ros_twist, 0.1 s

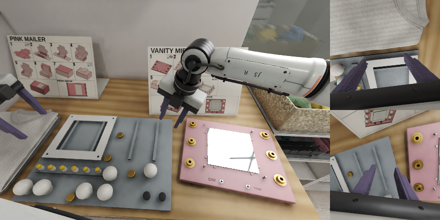R 468 78 117, 6 23 -97, -25 -94 -24, 50. L 345 559 109, 2 -10 -99, 98 21 0, 100. Base. Camera 148 19 512, 67 16 -73, 23 -97 0

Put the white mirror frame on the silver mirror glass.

right_twist: {linear: {x: 0.002, y: 0.007, z: 0.001}, angular: {x: 0.00, y: 0.00, z: 0.00}}
right_gripper: {position: 0.050}
left_twist: {linear: {x: 0.092, y: -0.061, z: 0.001}, angular: {x: 0.00, y: 0.00, z: -0.16}}
left_gripper: {position: 0.100}
cmd_vel: {linear: {x: 0.000, y: 0.000}, angular: {z: 0.18}}
